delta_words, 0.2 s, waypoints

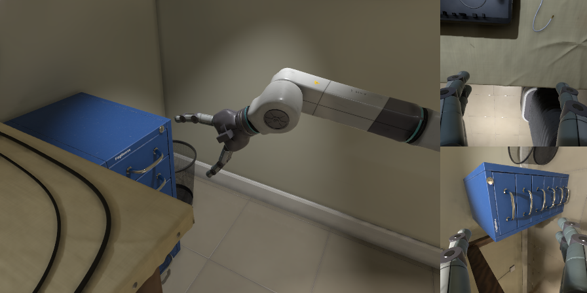R -44 379 586, -69 62 38, 54 79 -30, 126, tips 0 -75 145, 12 74 146, -12 74 146. L -332 220 -183, 0 100 0, 49 0 87, 126, tips 0 75 145, 12 -74 147, -12 -74 147. Camera 1043, 1 55 84, 100 -3 0

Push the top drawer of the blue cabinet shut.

done
